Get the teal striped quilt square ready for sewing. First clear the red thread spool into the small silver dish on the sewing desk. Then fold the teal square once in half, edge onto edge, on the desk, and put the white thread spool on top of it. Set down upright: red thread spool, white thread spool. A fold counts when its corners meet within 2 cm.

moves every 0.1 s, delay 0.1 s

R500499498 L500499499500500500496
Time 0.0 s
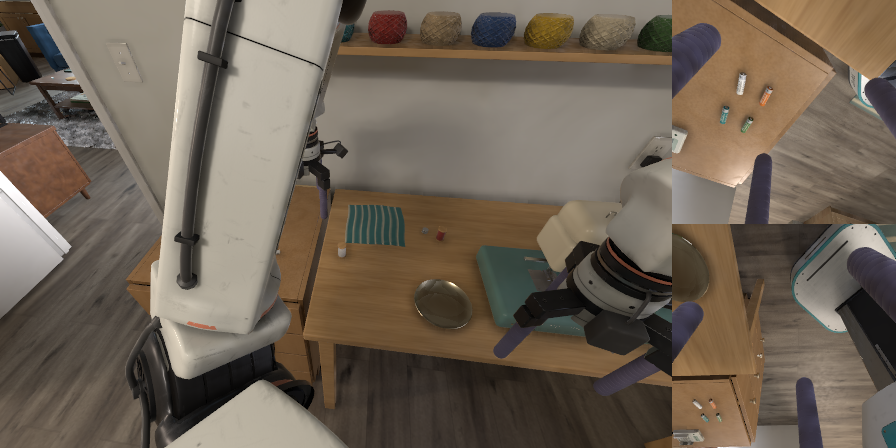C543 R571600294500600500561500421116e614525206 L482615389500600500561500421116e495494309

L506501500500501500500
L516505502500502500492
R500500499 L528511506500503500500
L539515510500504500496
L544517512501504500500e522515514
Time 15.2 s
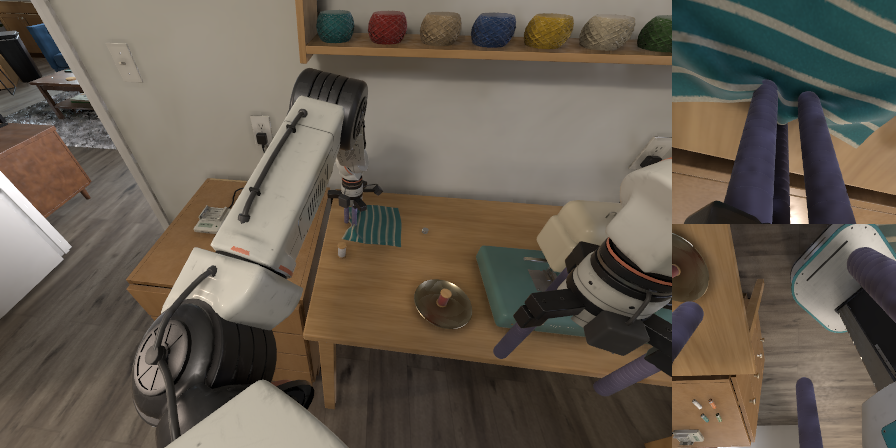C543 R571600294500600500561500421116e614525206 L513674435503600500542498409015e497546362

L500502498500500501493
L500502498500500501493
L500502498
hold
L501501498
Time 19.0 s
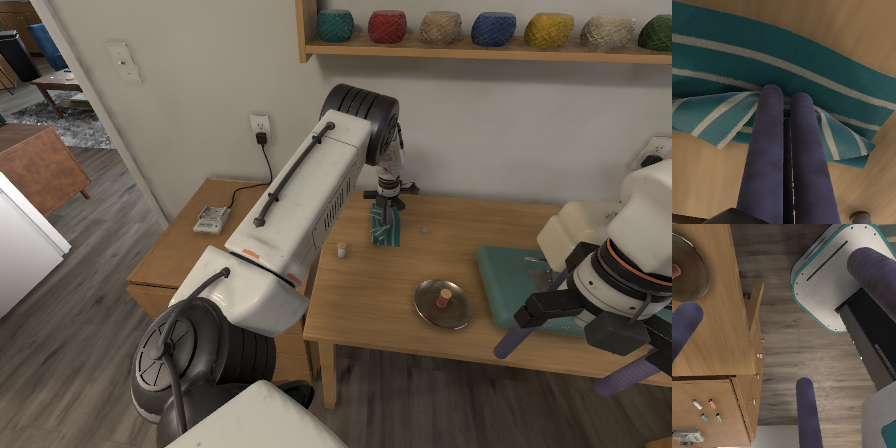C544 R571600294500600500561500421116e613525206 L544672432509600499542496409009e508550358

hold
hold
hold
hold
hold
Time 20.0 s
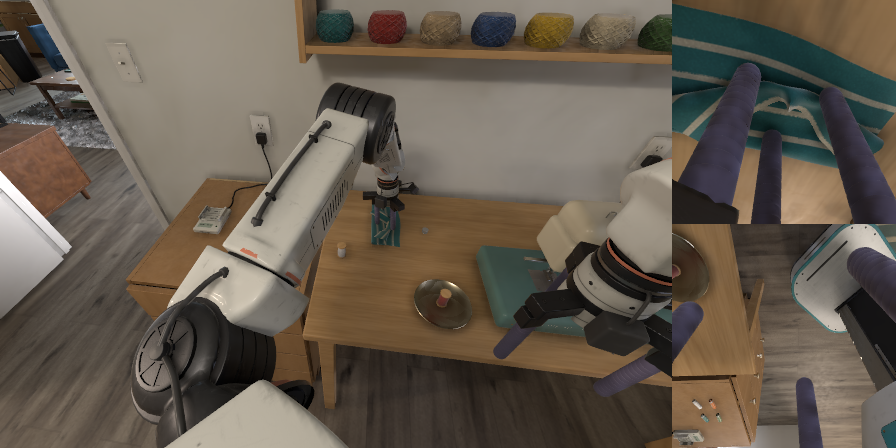C544 R571600294500600500561500421116e613525206 L542673432515599499542493409060e503549360

L490497500499501490515
L497497499499500492500
L505497498500500496513
L510497498
L511497497500500499513
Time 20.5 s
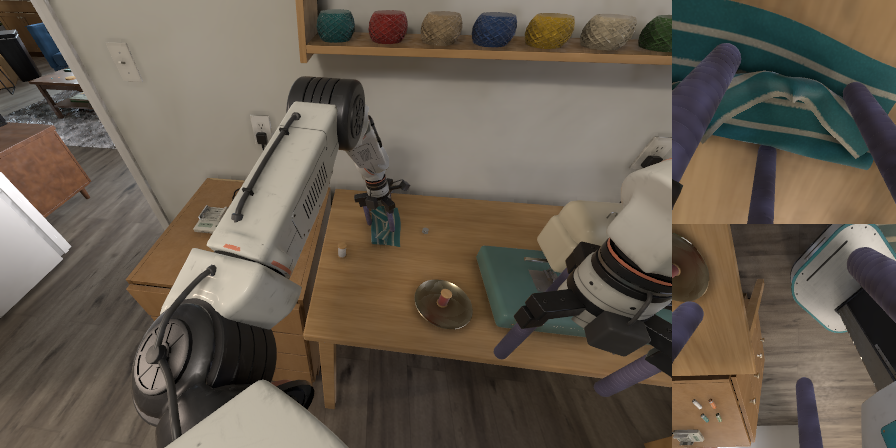C544 R571600293500600500561500421116e614525205 L542672432526597498540488409086e496547363

L511498497
L511498498500500500513
L511498498
L511497497500500500503
L513496497
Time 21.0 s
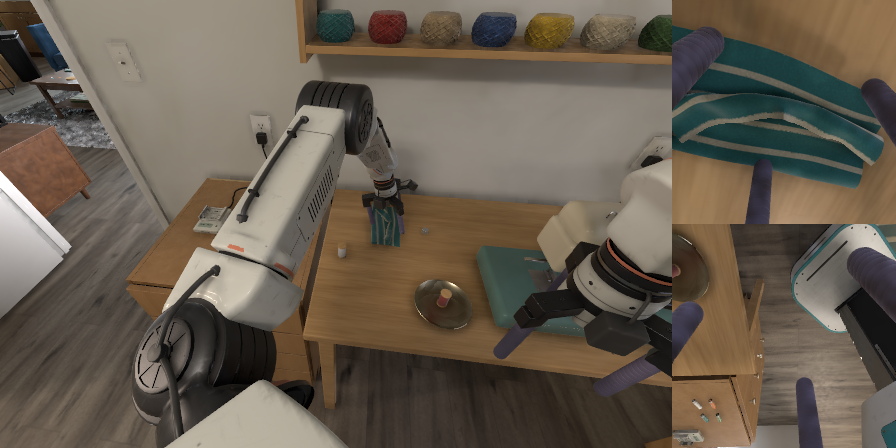C544 R571600294500600500561500421116e614525206 L548671432526597498540487409114e499549362

L515496498
L517496497
L518497497e517510496
L518499497e516511496
L520501496
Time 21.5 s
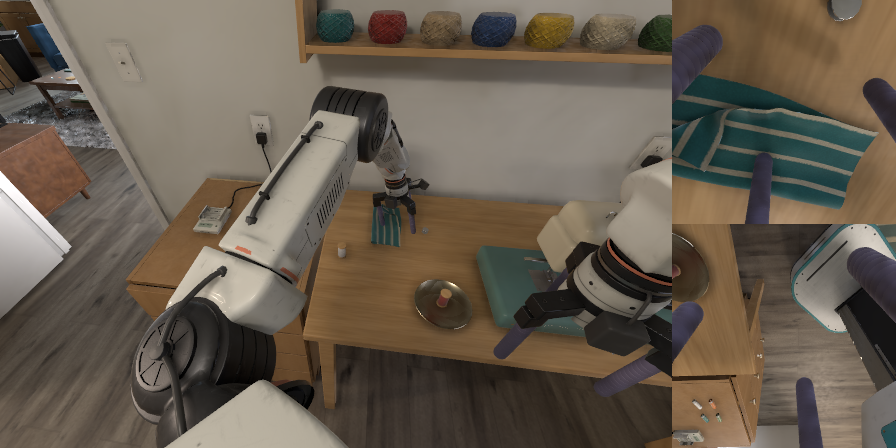C544 R571600294500600500561500421116e614525206 L558671431526597498540487409114e505551360

L521501496
L523499497
L519499497
L514499497
L508498497
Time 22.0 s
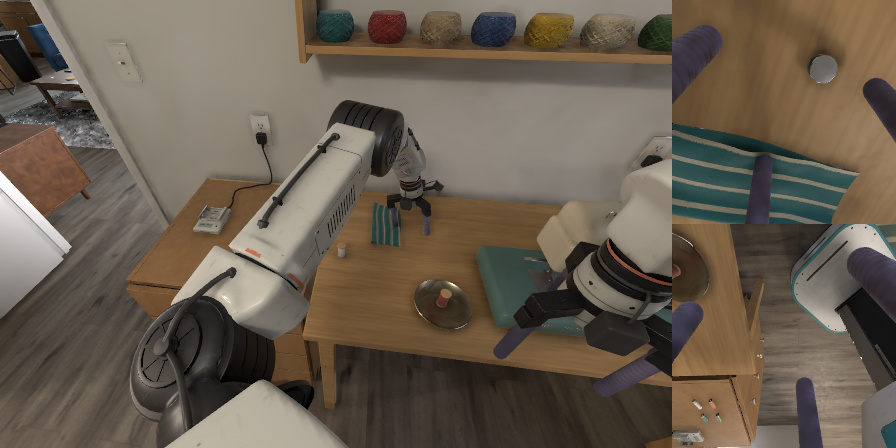C544 R571600294500600500561500421116e613525206 L568671430526597497540487409114e511556358

hold
hold
hold
L497487499
L494474499500500500495
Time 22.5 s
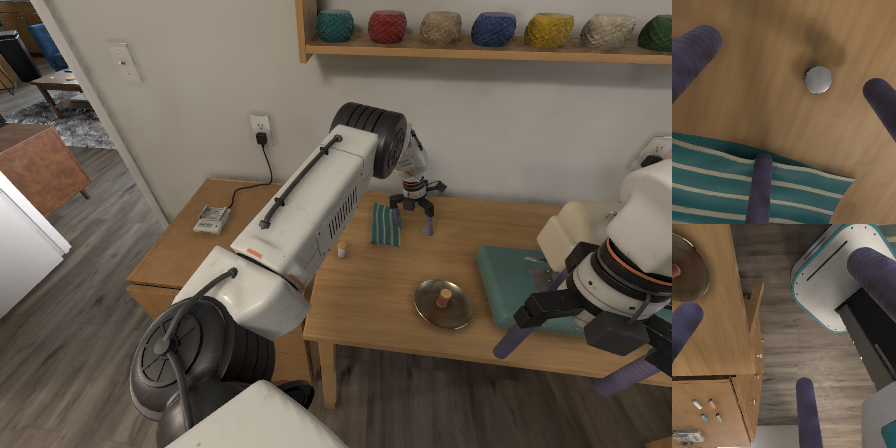C544 R571600293500600500561500421116e613525205 L569670430526597498540487409114e511555358

L484464495501500501500
L473464489501500502489
L463475482500500504500
L455489478500500506494
L451497476500500506500
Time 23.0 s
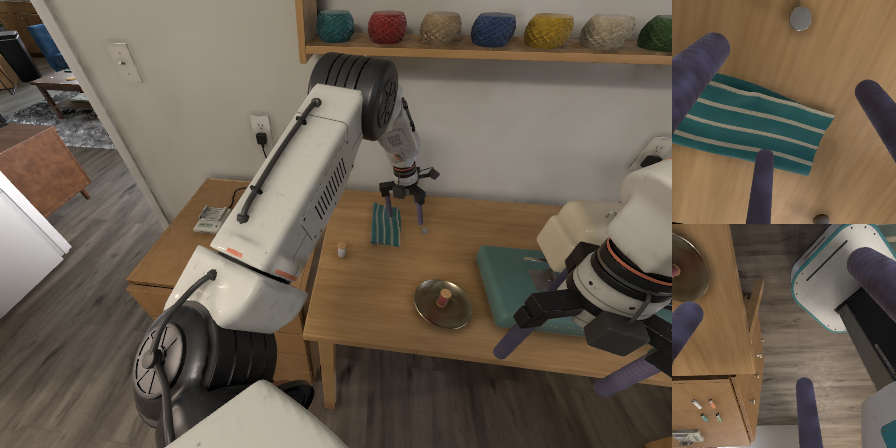C543 R571600294500600500561500421116e614525206 L553656424521598499541490409097e503534353

L451499475500500506494e490476489
L451499475500500506500e492478488
L451498475500500506495e492480489
L450497475500500506500e491481489
L451498475500500506494
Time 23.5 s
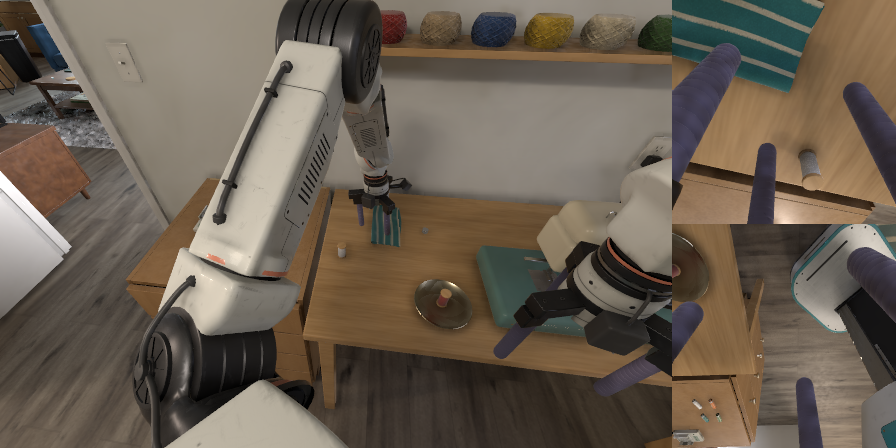C544 R571600294500600500561500421116e614525206 L527655411512599500542495410086e496520346

L451498475500500506500
L452498476500499506500
L455498478500499506500
L460498480500500505500
L472498485500500504500
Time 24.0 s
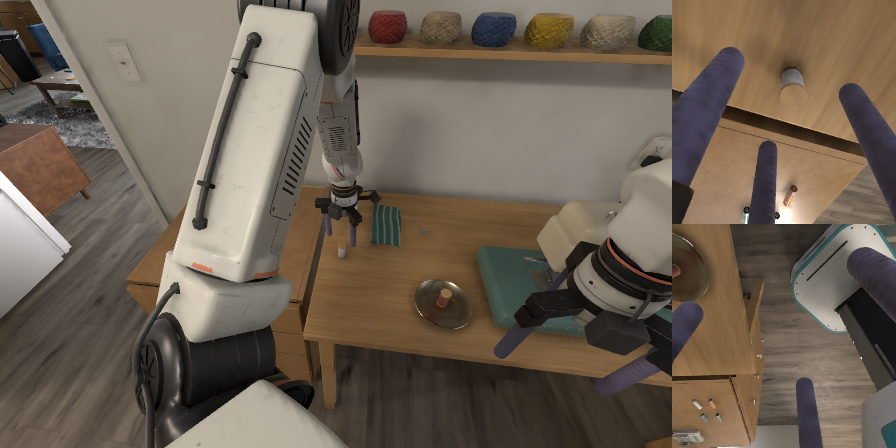C543 R571600294500600500561500421116e614525206 L502655399503600501543499410080e489511341

L483499491
L492499496
hold
hold
hold
L506505500500500501489
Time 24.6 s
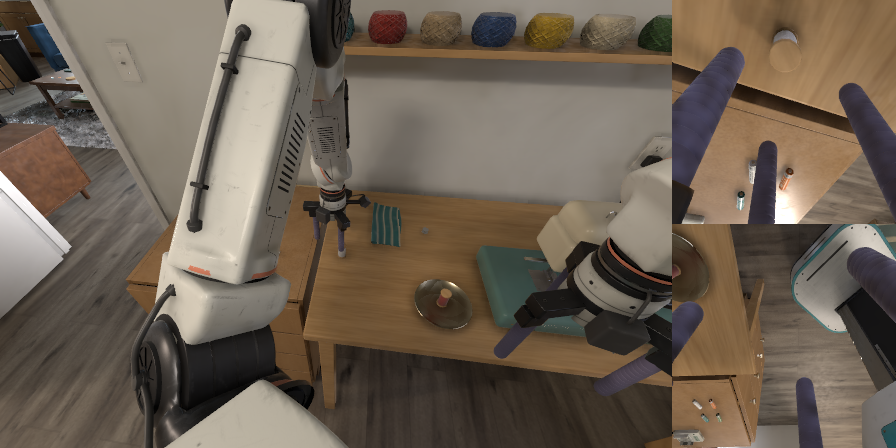C544 R571600294500600500561500421116e614525206 L497655396501600500544500410080e488510340

L512512501500500501479
L514518501499500501500
L513521501500501501493
L507522500e513519512
L503521499e508517512
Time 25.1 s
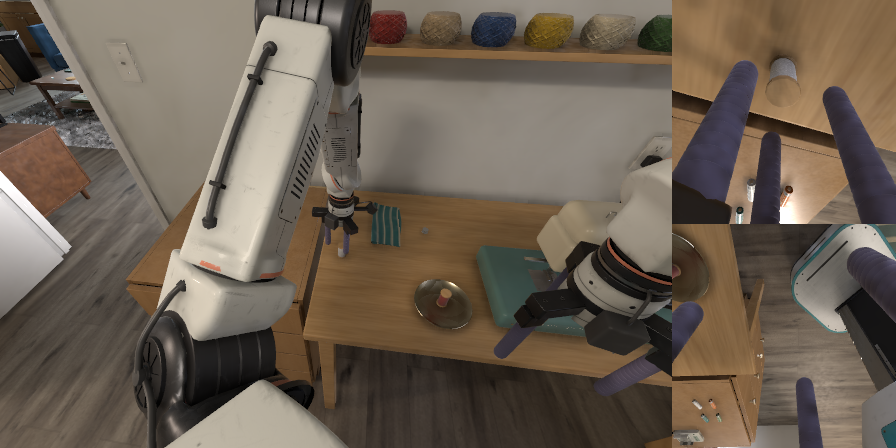C544 R571600294500600500561500421116e614525206 L503664397499600500543500410056e495518345

L500516499e504514511
L500511499e502510508
L500505499e502506504
Le502504502
hold
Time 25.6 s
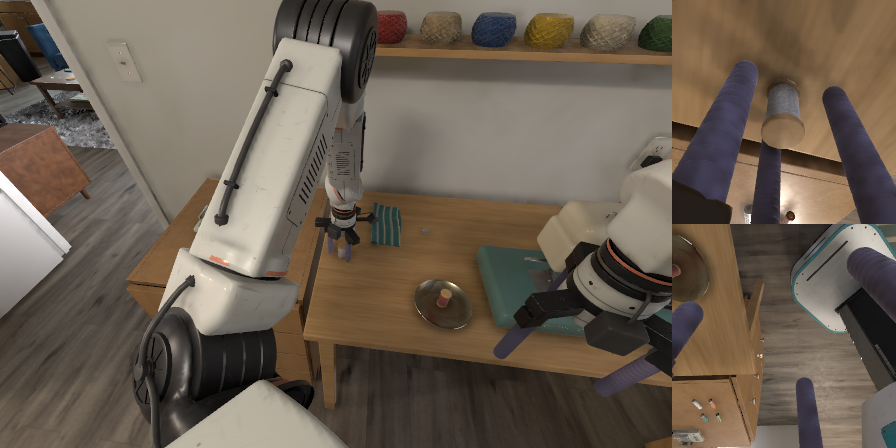C544 R571600294500600500561500421116e614525206 L504671397499600500543500410056e496522348

L500498499500500500460
L500498499500500500460
L500498499500500500460
L499499499500500500460
L499499499500500500471
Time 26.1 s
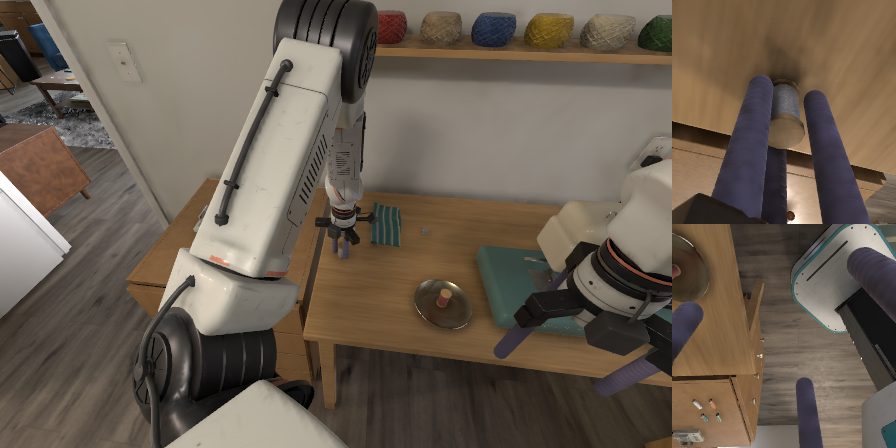C544 R571600294500600500561500421116e614525206 L504671397499600500543500410027e496522348

hold
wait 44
L500498499
L500492499
L501486500
L504482502
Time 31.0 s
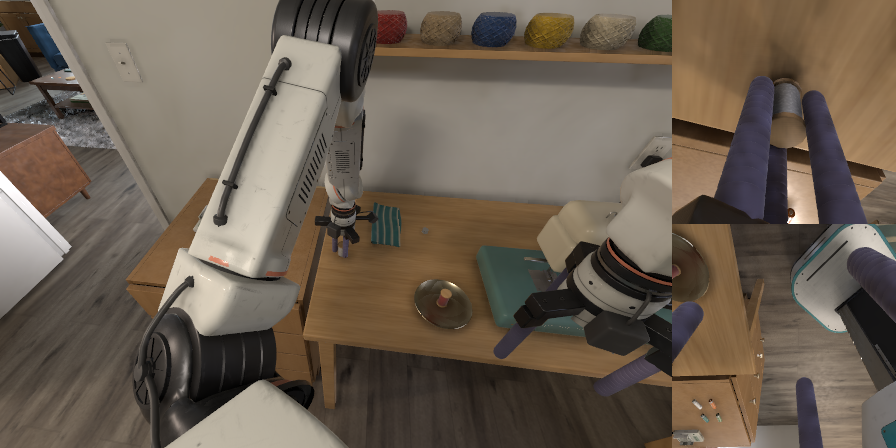C544 R571600294500600500561500421116e614525206 L504668398499600500543500410027e496520347

L507481504
L507486504
L505492503
hold
L501498500
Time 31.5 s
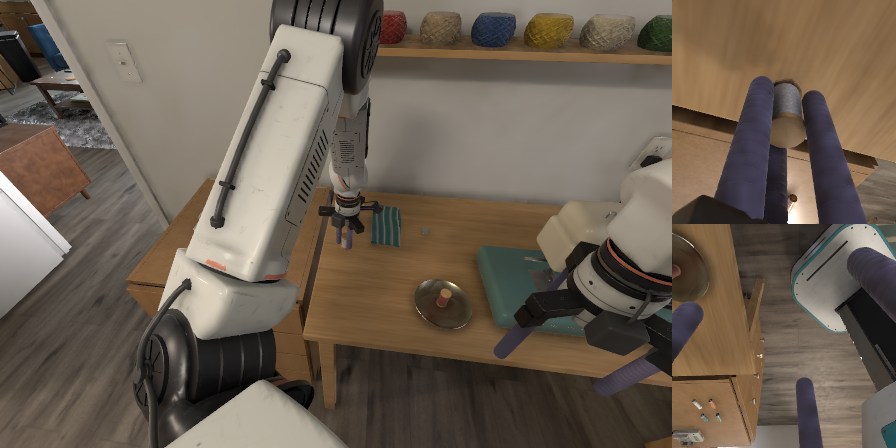C544 R571600294500600500561500421116e614525206 L506663400499600500543500410027e497518344

L500498499
hold
hold
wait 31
L509499506
L519498514
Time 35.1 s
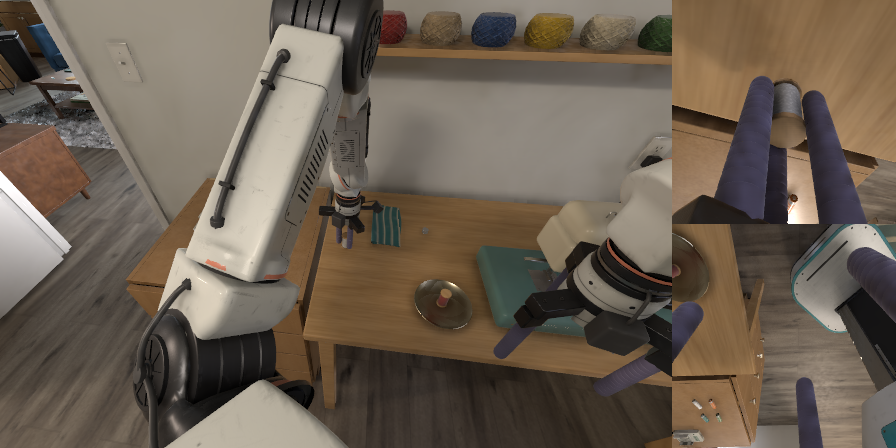C543 R571600294500600500561500421116e614525206 L507663400499600500543500410027e497519345

L529498522
L536498527501499499500e520522507
L539498530e520525508
L539498530e518527510
L539497530e517529511
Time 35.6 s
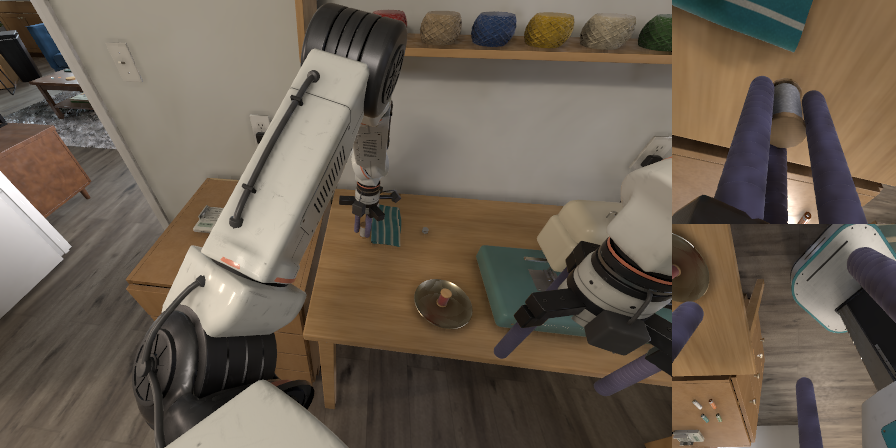C544 R571600294500600500561500421116e613525206 L525662415499600500544500410027e507529348

L538498530e516532510
L535502527e513535511
L529507522501500499500e510535511
L517512513e507528509
L505516504e504520506
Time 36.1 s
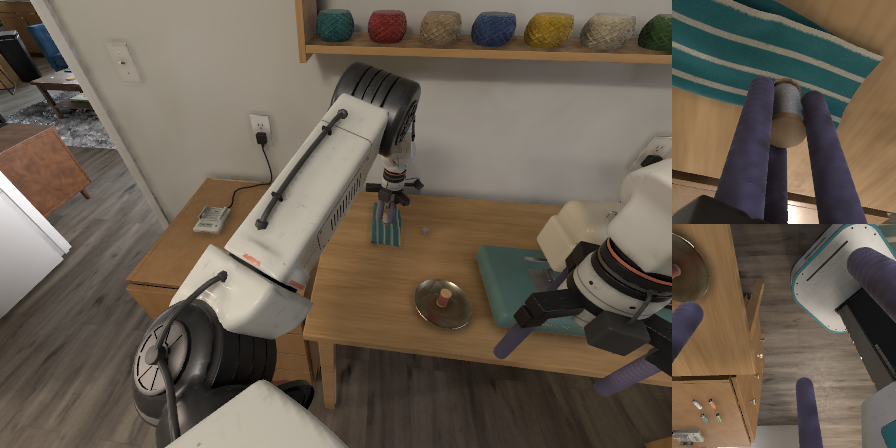C544 R571600294500600500561500421116e613525206 L543664429499600500543500410027e513546353

L500514499e502514504
L499508498e503511503
L500502499
L500500499500500500525
hold
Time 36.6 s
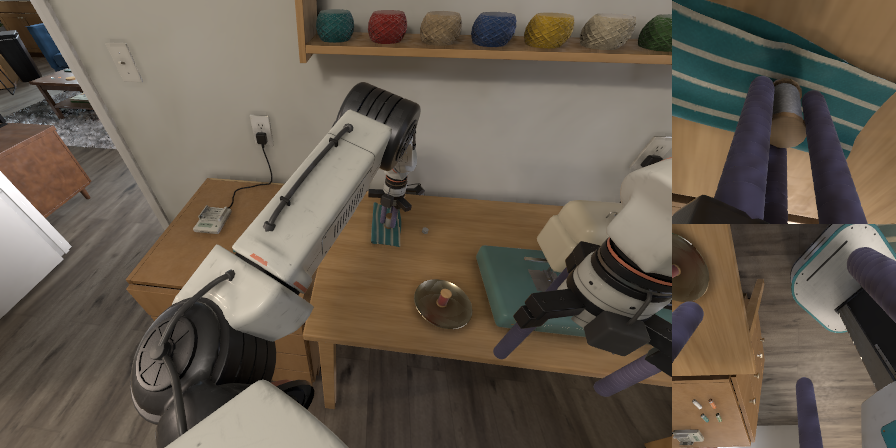C544 R571600294500600500561500421116e614525206 L544670430500600500544500410027e514549354

hold
hold
hold
hold
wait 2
L499488498
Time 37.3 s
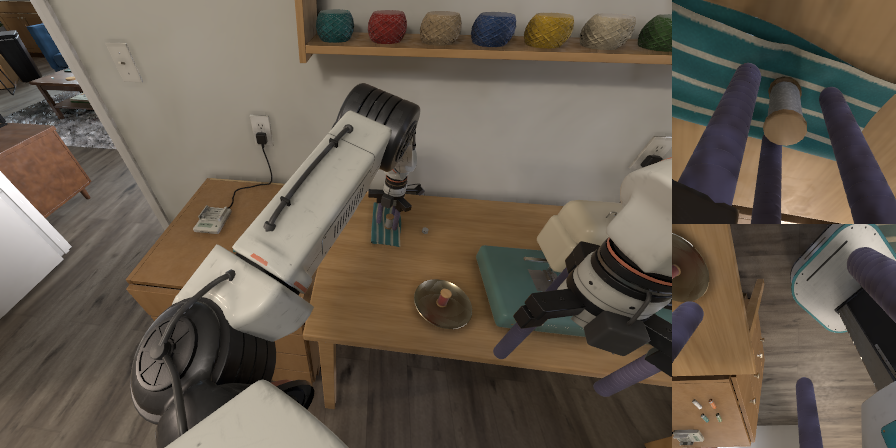C544 R571600294500600500561500421116e613525206 L544670430500600500544500410052e514549354

L499476498
L498464495
L495457489
L489460479
L484468469
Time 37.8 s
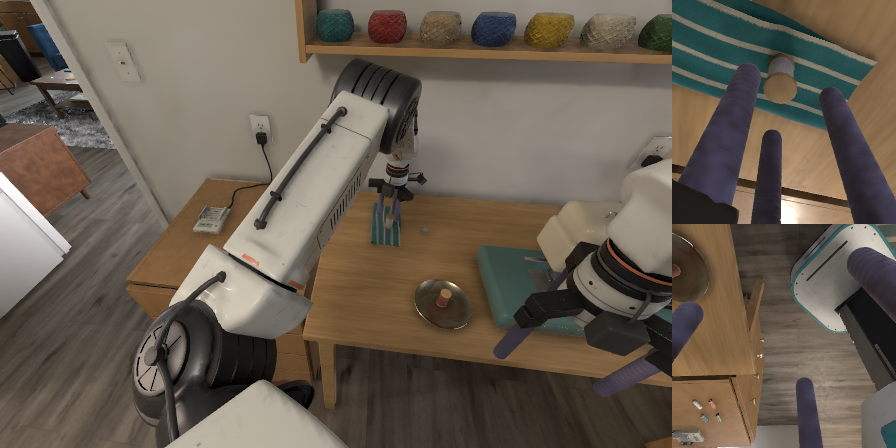C544 R571600293500600500561500421116e613525206 L542654427500600501544500410052e511533348

L483476467
L485480471
L490487479e498484487
L494492487e501492492
L497496493e501498497
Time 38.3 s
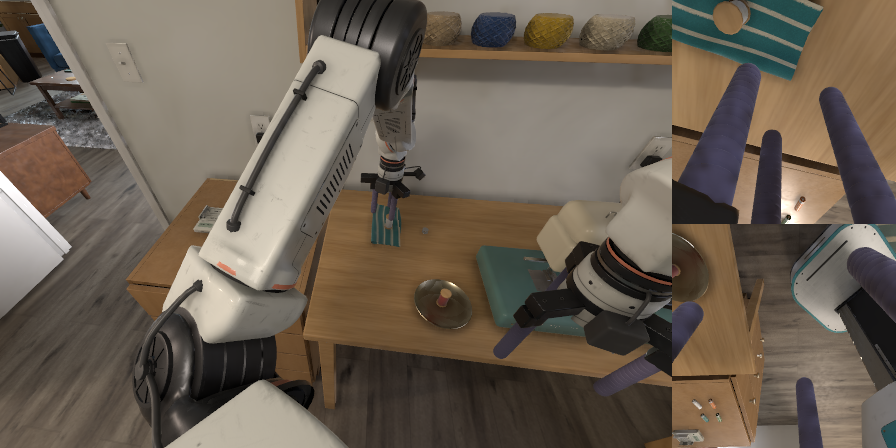C543 R571600294500600500561500421116e614525206 L535644413500600501544501410052e507519339

L499498497e501502500
Le502503501
hold
hold
hold
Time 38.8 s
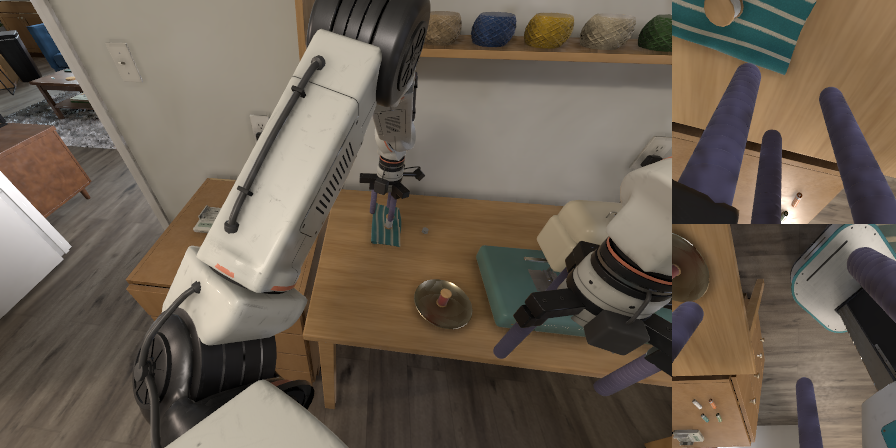C544 R571600294500600500561500421116e614525206 L535644412500600500544500410052e507519339

hold
hold
hold
hold
hold
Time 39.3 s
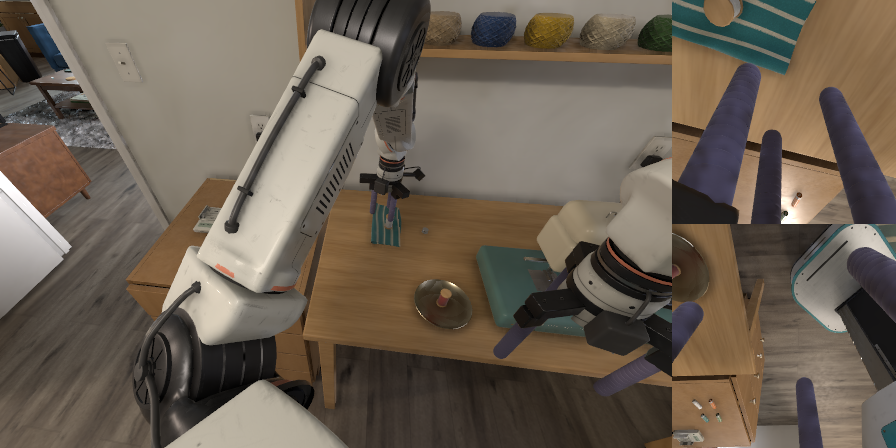C544 R571600294500600500561500421116e614525206 L535644412500600500544500410052e507519339

hold
hold
hold
hold
hold
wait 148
done
